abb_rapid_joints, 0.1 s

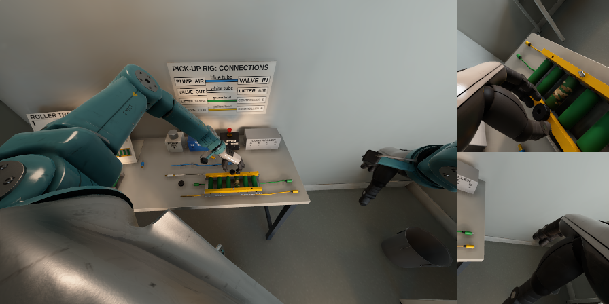R joints 70 31 -57 122 44 -108 68, 458 -114 347, 0 0 -100, 100 0 0, 96, tips 15 -12 123, 21 106 124, 4 106 125. L joints 95 44 -147 83 7 16 73, 464 279 77, 0 0 -100, -51 86 0, 35, tips 15 -22 125, 24 -71 126, 7 -71 126. Torso joints 412. Base. Head 35 47. Camera 102 46 668, 56 39 -73, 57 -82 0
T_ROB_R: MoveAbsJ [70.0,30.7,-57.3,121.6,43.5,-107.5,67.9], vmax, fine, tool0;
T_ROB_R: g_MoveTo 96.0;
T_ROB_R: Set_thumb [15.0,-12.0,123.1];
T_ROB_R: Set_index [21.2,105.6,124.3];
T_ROB_R: Set_middle [4.0,106.3,125.3];
T_ROB_L: MoveAbsJ [95.2,44.3,-146.9,83.2,7.0,16.3,72.5], vmax, fine, tool0;
T_ROB_L: g_MoveTo 34.5;
T_ROB_L: Set_thumb [15.0,-21.9,124.6];
T_ROB_L: Set_index [23.8,-71.5,125.8];
T_ROB_L: Set_middle [6.5,-71.3,125.6];
Set_torso [411.6];
Set_base [0.0,0.0,0.0];
Set_head [35.1,47.1];

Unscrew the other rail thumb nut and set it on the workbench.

T_ROB_R: MoveAbsJ [70.0,30.7,-57.4,121.5,43.5,-107.4,67.9], vmax, fine, tool0;
T_ROB_L: MoveAbsJ [89.4,42.2,-138.2,70.9,-11.6,36.4,72.6], vmax, fine, tool0;
T_ROB_L: g_MoveTo 35.0;
T_ROB_L: Set_thumb [14.4,-22.0,124.6];
T_ROB_L: Set_middle [6.5,-70.6,125.5];
Set_base [-0.2,0.0,0.0];
